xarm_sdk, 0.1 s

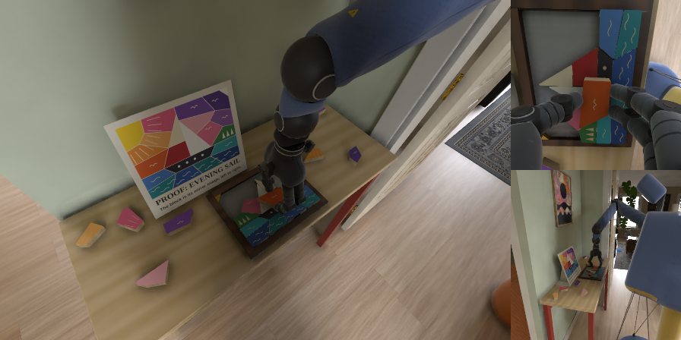R 554 -94 76, 0 0 -100, -94 -34 0, 33, tips 0 -29 176, 15 27 178, -15 27 178. Base. Camera 249 84 629, 57 -21 -80, -26 -96 7
arm.set_servo_cartesian([553.7, -94.0, 75.8, 179.9, 0.1, -70.2])
arm.set_gripper_position(187)
arm.move_thumb(0.0, -28.8, 176.5)
arm.move_index(15.2, 26.9, 178.2)
arm.move_middle(-15.2, 27.4, 177.9)
base.move(0.0, 0.0, 0.0)

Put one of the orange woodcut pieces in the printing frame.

arm.set_servo_cartesian([579.5, -133.8, 74.5, 179.6, -0.2, -69.5])
arm.set_gripper_position(104)
arm.move_thumb(0.0, -22.6, 174.9)
arm.move_index(15.2, 22.3, 176.8)
arm.move_middle(-15.2, 23.1, 176.9)
